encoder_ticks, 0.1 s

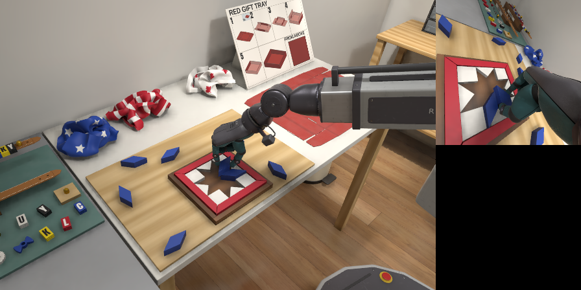R joints -39 74 46 14 -39 -25, 494 421 856, 1 -1 -100, 57 82 0, 7, tips 15 28 122, 15 67 123, 7 33 73, -8 29 66, -17 31 59. Torso joints 701. Base. Camera -87 800 1492, 66 -40 -64, -49 -87 4
1600,2890,46,2211,1608,1769,7,15,28,122,15,67,123,7,33,73,-8,29,66,-17,31,59,701,0,0,2048

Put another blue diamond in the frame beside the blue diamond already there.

1616,2883,44,2284,1613,1722,0,16,35,120,16,60,122,7,33,73,-8,29,65,-17,31,59,701,0,0,2048
